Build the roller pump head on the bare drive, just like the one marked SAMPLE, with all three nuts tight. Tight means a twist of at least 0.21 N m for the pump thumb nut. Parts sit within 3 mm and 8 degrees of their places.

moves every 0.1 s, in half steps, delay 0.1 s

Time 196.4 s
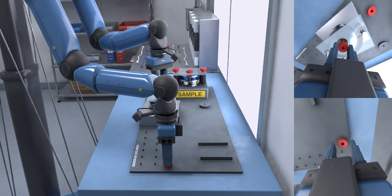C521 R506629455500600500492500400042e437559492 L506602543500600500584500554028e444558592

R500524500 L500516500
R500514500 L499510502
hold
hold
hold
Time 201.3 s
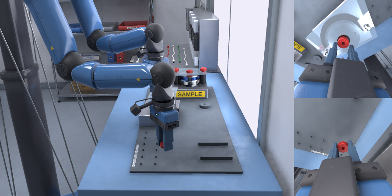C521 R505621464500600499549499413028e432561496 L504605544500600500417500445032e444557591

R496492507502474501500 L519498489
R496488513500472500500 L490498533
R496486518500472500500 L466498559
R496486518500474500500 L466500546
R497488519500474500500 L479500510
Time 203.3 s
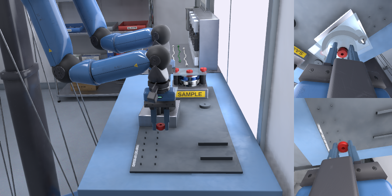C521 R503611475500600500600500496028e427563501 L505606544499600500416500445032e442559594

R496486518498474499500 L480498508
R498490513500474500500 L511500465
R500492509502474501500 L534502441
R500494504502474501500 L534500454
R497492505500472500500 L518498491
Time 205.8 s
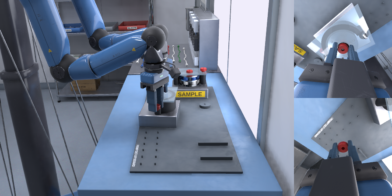C521 R500599489500600500558500581028e425564504 L503605547500600500416500445031e440560595

L511500465
L532502440
L532500453
L520498487
L495498515
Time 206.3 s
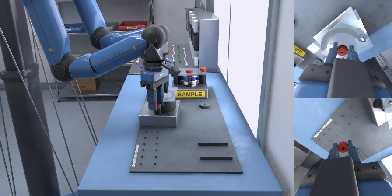C521 R501600490500600500558500581028e425564504 L508606540499600500416500445031e446556590

L477496529
L480498523
hold
L500500500
L502500496
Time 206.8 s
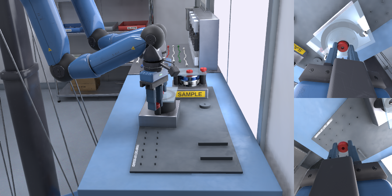C521 R500599490500600500558500581028e425564504 L504605545500600500416500445031e443558593

hold
hold
R497498501
hold
hold
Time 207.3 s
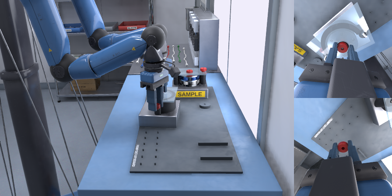C521 R500599490500600500558500581028e425564504 L505605544500600500416500445031e443558592

hold
hold
L500500500500500500491
hold
hold
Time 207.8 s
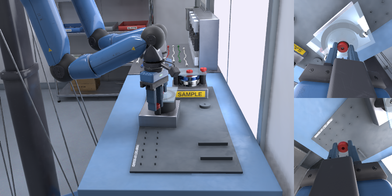C521 R500599490500600500558500581028e425564504 L505605544499600500416500445031e443558592

hold
L500500500500506500500
L500500500500536500500
L500500500500570500492
L500498500500586500500
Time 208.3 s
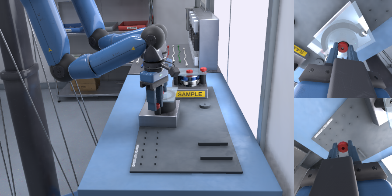C521 R500599490500600500558500581028e425564504 L505605544500600500408500461028e443558592

L500498500500590500500
L500500500500592500490
L498500499500592500490
L498500499500592500490
L500500500500588500500
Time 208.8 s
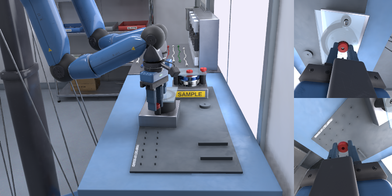C521 R500599490500600500558500581028e425564504 L505605544500600501409500542029e443558592

L499500502500572500500
L499500502500554500500
L500500500500538500500
L498500499500524500500
L498500499500516500500
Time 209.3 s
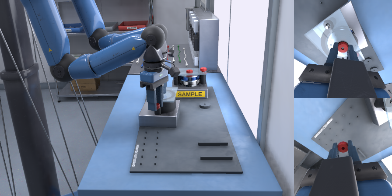C521 R500599490500600500558500581028e425564504 L506605544500600501442499581028e443558592

L499500502500512500500
hold
hold
L500500500500504500500
hold
L500500500500504500515
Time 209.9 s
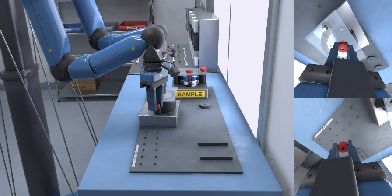C521 R500599490500600500558500581028e425564504 L506605544500600501446500584028e443558592

L500500500500504500509
hold
hold
hold
hold
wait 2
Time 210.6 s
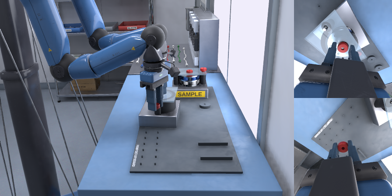C521 R500599490500600500558500581028e425564504 L506606544500600501447499585037e443558592

R499500502 L499496502500500500500
R500500509500496500500 L498482504500494500500
R499500520500492500500 L501470507500484500505
R502500532500488500500 L504474520500458500500
R503500544500484500500 L505488531500434500500
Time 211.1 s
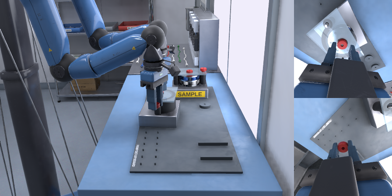C521 R501600495500600500552500585028e424564505 L506601547500600501429500571042e443558593

R503500557500480500500 L504496538500422500500
R504502569501474498500 L506498538500418500500
R505502576501472498500 L506500538500418500500
R505502580500470500500 L506502538500418500500
R505502580502470501500 L506500537500418500500
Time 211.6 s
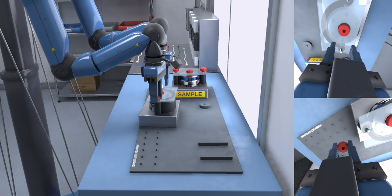C521 R502600513501600499532500595028e425564508 L507601557500600500400500509042e441560598

R505502576502472501500 L506500537502418501500
R504500560500478500500 L506502538502420501500
R503498544501484498500 L506502538500420500500
R500500522503490499500 L506502537500418500500
L505504536500418500500
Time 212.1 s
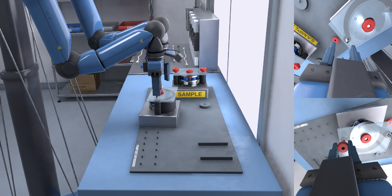C521 R503600527501600500513500599028e427563512 L508601567499600500423499436042e440561602

L505510536500418500500
L506518537500420500500
L506540534500426500500
L505564531502436501500
L502584519502462501500
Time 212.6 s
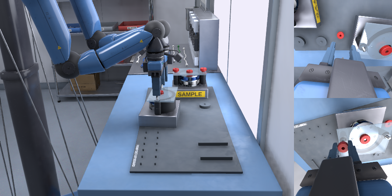C521 R503600527501600501513499599028e427564511 L510610576499600500484500401042e437562605

L502590505501488498500
L500574500
L498552499
L498526499
hold
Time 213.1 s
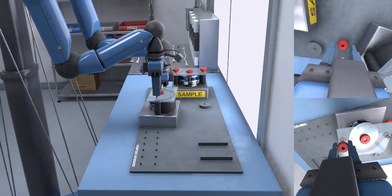C521 R503600527501600501513499599028e427564511 L510628577499600500490500401042e436563606

L500500500
L500500500
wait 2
R499508502 L498510499500498500500
R499516502 L497520501500496500500
R499520502 L497524501
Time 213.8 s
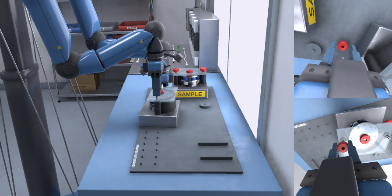C521 R503602527500600501513499599028e426564511 L510629577500600500490500400042e436563606

R500518500 L497522501
L500514500
R498504499
hold
hold
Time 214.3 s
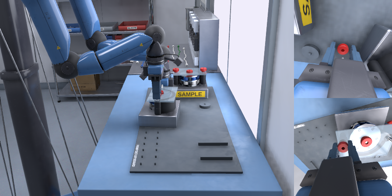C521 R503604528501600501513499599028e426564511 L510633577500600500491500400042e436563606

R500500500
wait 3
R500502500500550500500 L498500499500500500477
R500502500500600500500
R500502500500618500500
R500502500500618500500
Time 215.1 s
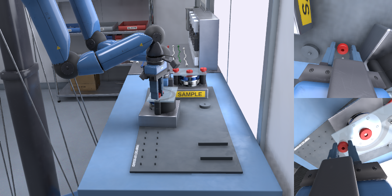C521 R503604527501600500566499575028e426564511 L509633577500600500491500400035e436563606

R500502500500618500500
R500502500500618500500
R500502500500618500500
R500502500500620500500
R500502500500620500500
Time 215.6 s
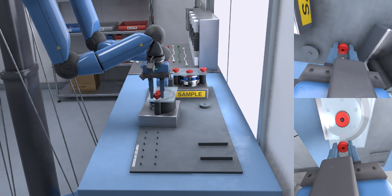C521 R502604527500600499596499473028e426564511 L509633577500600500491500400029e436563606

R500502500500618500500
R500502500500618500500
R500502500500620500514
R500502500500620500503
R500502500500610500500
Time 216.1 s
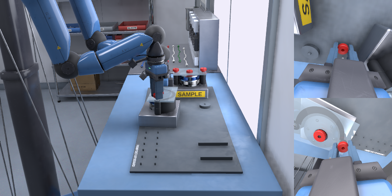C521 R502605527499600499518499402036e426564511 L509633577500600500491500400029e436563606

R500502500500568500500
R500500500501524498500
hold
R499498502500500500500
hold
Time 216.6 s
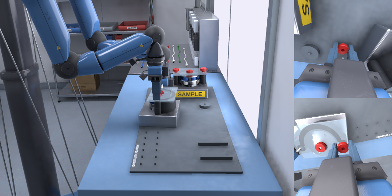C521 R501605527500600500487500401031e426564511 L509633577500600500491500400029e436563606

R500500500
hold
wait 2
R488498507 L499480502500496500500
R477498511 L501462503500490500500
R475498501 L500468504500482500500
